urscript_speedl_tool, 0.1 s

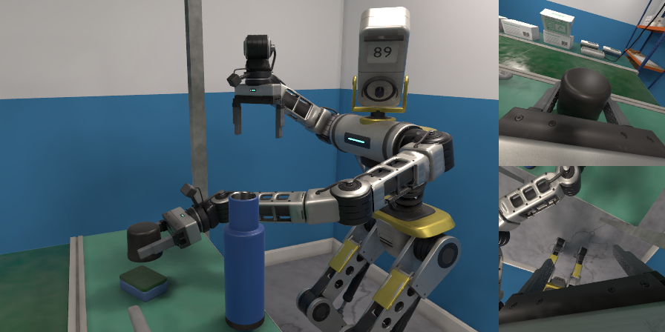R 21 160 1018, 0 100 0, -87 0 50, 110. L -238 368 787, -86 24 -46, -47 0 88, 71. Camera 476, 0 24 97, 100 1 0

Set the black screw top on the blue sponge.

speedl(in_tool([0.000, 0.000, 0.000, 0.00, 0.00, 0.00]), a=5) # right
rq_move(0) # right
speedl(in_tool([-0.104, 0.001, 0.059, 0.00, 0.00, 0.00]), a=5) # left
rq_move(112) # left
